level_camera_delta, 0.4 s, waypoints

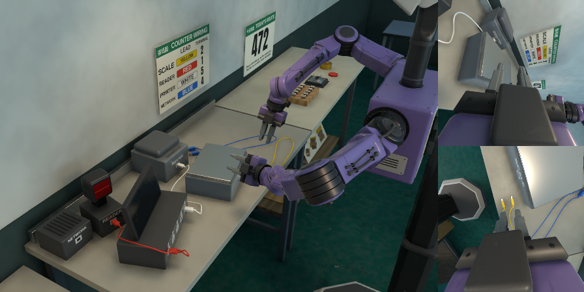R 183 810 1390, -22 97 -7, -86 -16 48, 18. L 58 805 1216, -64 18 75, 28 -85 44, 32. Base. Camera 992, 1 52 85, 100 -1 0

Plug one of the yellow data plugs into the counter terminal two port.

R464654490500500500500 L501499499500500500500 B500500500
